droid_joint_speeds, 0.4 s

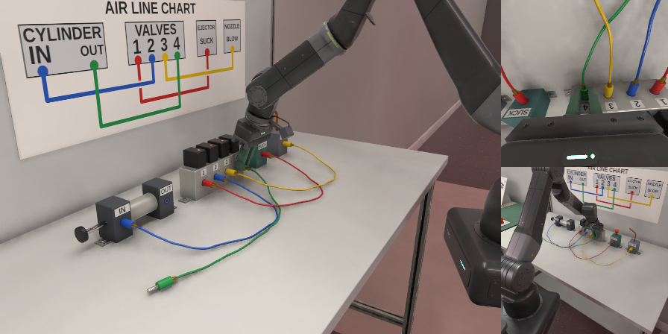R joints 10 48 79 -7 33 16, 661 -191 47, 32 -12 -94, 36 93 0, 13. Torso joints 459. Camera 423 852 419, 19 -92 -33, -98 -20 0

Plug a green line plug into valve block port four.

[0.00, 0.00, -0.01, 0.00, 0.00, 0.00, 0.71, 0.000]
